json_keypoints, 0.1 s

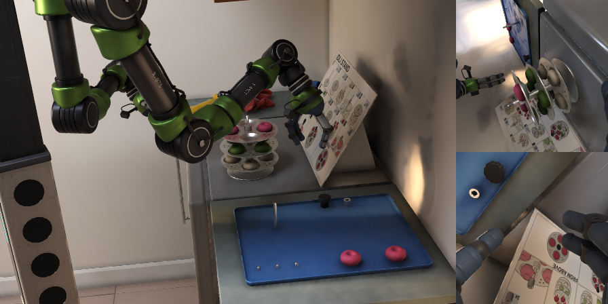R 596 -118 1021, 12 5 -99, -42 91 0, 53, tips 0 -35 145, 12 35 147, -12 35 146. L 345 299 986, 18 -92 -35, 30 39 -87, 126, tips 0 75 145, 12 -74 147, -12 -74 147. Base. Camera -230 -1378 1704, 38 82 -42, 89 -45 -7
{"right": {"points": [582.0, -124.0, 1140.1, 611.6, -150.8, 1021.2, 580.9, -84.5, 1021.1], "thumb": [0.0, -35.5, 145.2], "index": [11.5, 34.9, 146.6], "middle": [-11.5, 34.6, 146.4]}, "left": {"points": [323.5, 409.1, 1027.5, 366.9, 327.2, 921.9, 323.1, 270.3, 1049.2], "thumb": [0.0, 75.2, 145.4], "index": [11.5, -74.1, 146.5], "middle": [-11.5, -74.1, 146.5]}, "base": [0.0, 0.0, 0.000]}

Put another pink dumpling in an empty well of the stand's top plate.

{"right": {"points": [586.9, -188.3, 1131.4, 614.8, -216.2, 1012.2, 580.4, -151.0, 1011.7], "thumb": [0.0, -35.8, 145.2]}, "left": {"points": [323.5, 409.0, 1027.5, 367.0, 327.2, 922.0, 323.0, 270.2, 1049.2]}}
